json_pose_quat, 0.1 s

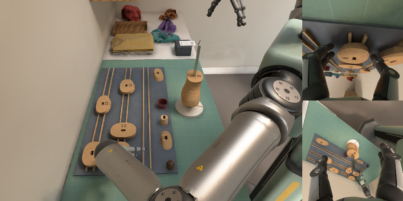R 369 -198 1254, -2 0 -100, -98 22 1, 126, tips 0 -76 145, 23 74 147, 0 74 147, -23 103 129. L 473 391 841, 33 -44 -83, 78 62 -1, 93, tips 0 56 145, 23 -54 147, 0 -54 147, -23 -100 132. Base. Camera 85 694 1575, 45 -59 -67, -80 -60 0
{"right": {"position": [0.369, -0.198, 1.254], "rotation": [0.007, 0.624, -0.781, -0.004], "gripper": 0.126, "thumb": [0.000, -0.076, 0.145], "index": [0.023, 0.074, 0.147], "middle": [0.000, 0.074, 0.147], "ring": [-0.023, 0.103, 0.129]}, "left": {"position": [0.473, 0.391, 0.841], "rotation": [0.257, 0.416, 0.863, -0.131], "gripper": 0.093, "thumb": [0.000, 0.056, 0.145], "index": [0.023, -0.054, 0.147], "middle": [0.000, -0.054, 0.147], "ring": [-0.023, -0.100, 0.132]}, "base": [0.000, 0.000, 0.000]}

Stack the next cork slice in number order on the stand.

{"right": {"index": [0.023, 0.073, 0.147], "ring": [-0.023, 0.102, 0.129]}, "left": {"position": [0.474, 0.390, 0.840], "gripper": 0.079, "thumb": [0.000, 0.048, 0.145], "index": [0.023, -0.047, 0.147], "middle": [0.000, -0.047, 0.147], "ring": [-0.023, -0.103, 0.129]}}
